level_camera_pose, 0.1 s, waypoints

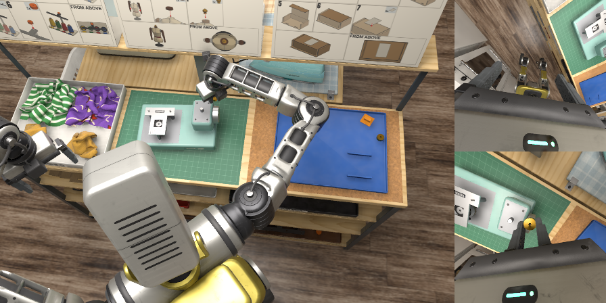R -113 1078 678, -12 98 17, 84 1 54, 23. L -469 814 321, 0 100 0, 80 0 60, 110. Base. Camera 1236, -6 91 41, 100 7 0
R472770420488598517584501554023 L383703330500600500580500560110 B500500500

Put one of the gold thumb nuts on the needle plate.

R450770418483597516572501569000 B499500500
